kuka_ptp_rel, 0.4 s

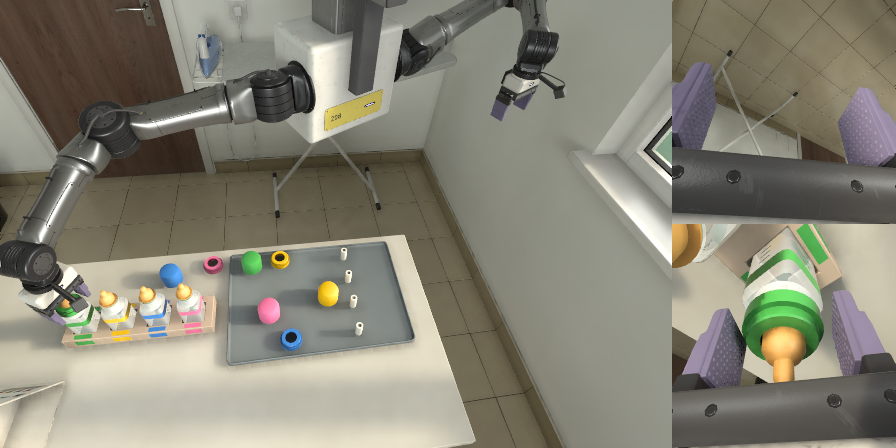R joints 99 112 -115 66 94 -74 -80, 124 -838 133, 0 0 -100, 56 -83 0, 66. L joints -16 116 26 130 114 -80 48, 355 347 370, 0 0 -100, 0 -100 0, 94. Torso joints 348. Base. Camera 806 -635 940, -50 42 -76, 59 80 5

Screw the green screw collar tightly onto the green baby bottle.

R: PTP_REL {A1 0.33, A2 0.05, A3 -0.12, A4 0.06, A5 -0.19, A6 -0.26, A7 -24.77}
R: GRIP(48.9)
